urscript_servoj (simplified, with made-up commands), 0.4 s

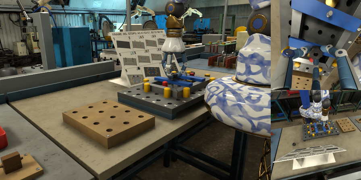R joints 60 15 18 135 -9 31 -156, 293 -217 101, 0 0 -100, -54 84 0, 32, tips 0 -25 146, 21 11 146, -20 12 146. Torso joints 594. Base. Camera 432 638 298, 2 -96 -29, -100 -1 -2
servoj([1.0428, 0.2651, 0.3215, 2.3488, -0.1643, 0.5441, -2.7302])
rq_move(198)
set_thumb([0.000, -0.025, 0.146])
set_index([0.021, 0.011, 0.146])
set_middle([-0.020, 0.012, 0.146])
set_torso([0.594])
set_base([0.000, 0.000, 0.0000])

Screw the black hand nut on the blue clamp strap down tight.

servoj([0.9040, 0.2585, 0.1747, 2.3476, -0.0932, 0.5393, -2.1061])
rq_move(224)
set_thumb([0.000, -0.006, 0.138])
set_index([-0.004, 0.000, 0.132])
set_middle([0.003, -0.002, 0.133])
set_base([0.000, 0.000, 0.0003])
